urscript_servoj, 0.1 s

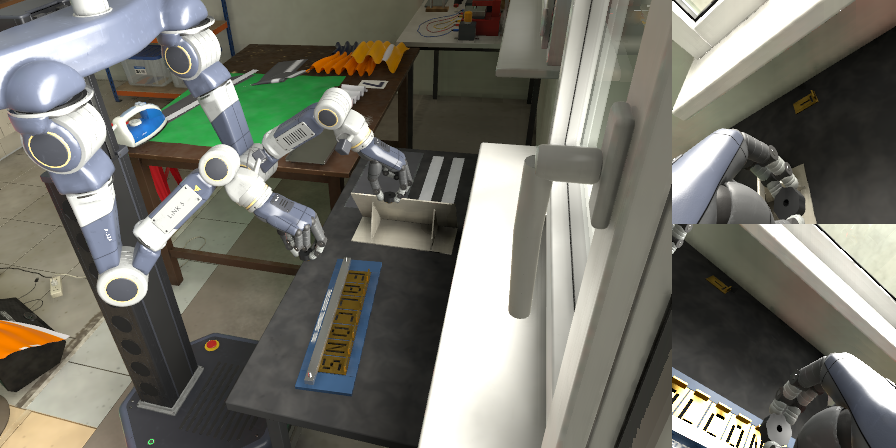R joints -13 6 -18 122 -18 -88 24, 420 -76 924, 12 1 -99, 99 3 12, 21, tips 15 27 124, 24 63 125, 6 63 125, -10 43 56, -22 42 51. L joints -4 25 -5 100 -10 -89 18, 534 166 917, 0 1 -100, -98 -20 0, 21, tips 15 -29 124, 24 -64 125, 6 -65 126, -10 -43 56, -22 -42 51. Torso joints 598. Base. Camera 770 -858 1579, -28 77 -57, 95 29 -7
servoj([-0.2333, 0.0975, -0.3059, 2.1295, -0.3207, -1.5288, 0.4150]) # right
rq_move(199) # right
set_thumb([0.015, 0.027, 0.124]) # right
set_index([0.024, 0.063, 0.125]) # right
set_middle([0.006, 0.063, 0.125]) # right
set_ring([-0.010, 0.043, 0.056]) # right
set_little([-0.022, 0.042, 0.051]) # right
servoj([-0.0702, 0.4322, -0.0942, 1.7368, -0.1822, -1.5567, 0.3137]) # left
rq_move(200) # left
set_thumb([0.015, -0.029, 0.124]) # left
set_index([0.024, -0.064, 0.125]) # left
set_middle([0.006, -0.065, 0.126]) # left
set_ring([-0.010, -0.043, 0.056]) # left
set_little([-0.022, -0.042, 0.051]) # left
set_torso([0.598])
set_base([0.000, 0.000, 0.0000])

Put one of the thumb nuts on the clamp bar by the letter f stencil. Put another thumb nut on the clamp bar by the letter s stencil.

servoj([-0.2362, 0.1035, -0.3081, 2.1235, -0.3233, -1.5323, 0.4187]) # right
rq_move(239) # right
set_thumb([0.016, 0.037, 0.122]) # right
set_index([0.023, 0.057, 0.123]) # right
set_middle([0.006, 0.058, 0.123]) # right
set_little([-0.021, 0.041, 0.052]) # right
servoj([-0.0664, 0.4328, -0.0913, 1.7337, -0.1771, -1.5538, 0.3098]) # left
rq_move(239) # left
set_thumb([0.015, -0.041, 0.121]) # left
set_index([0.023, -0.058, 0.124]) # left
set_middle([0.006, -0.060, 0.124]) # left
set_base([-0.012, -0.013, -0.0130])
